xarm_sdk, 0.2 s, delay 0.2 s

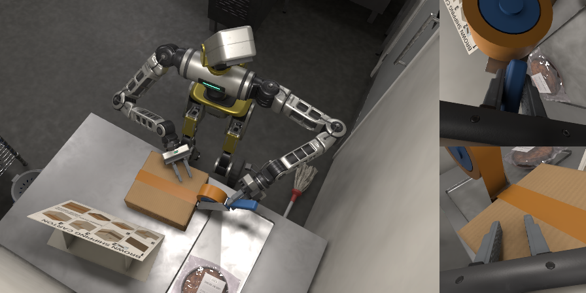R 450 38 108, 60 68 -41, 75 -66 0, 33. L 515 259 210, 77 -50 -39, -1 61 -80, 23. Base. Camera 957 288 1562, -43 -11 -90, -38 92 7
right.set_servo_cartesian([450.1, 38.4, 108.2, 179.6, -65.7, 49.1])
right.set_gripper_position(254)
left.set_servo_cartesian([514.8, 258.8, 209.9, -116.0, 27.8, -135.8])
left.set_gripper_position(178)
base.move(0.0, 0.0, 0.0)

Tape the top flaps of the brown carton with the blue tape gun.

right.set_servo_cartesian([451.0, 37.1, 91.8, 179.8, -63.0, 48.7])
left.set_servo_cartesian([515.2, 251.7, 185.4, -114.2, 25.9, -135.5])
left.set_gripper_position(92)
base.move(0.0, -0.2, 0.0)
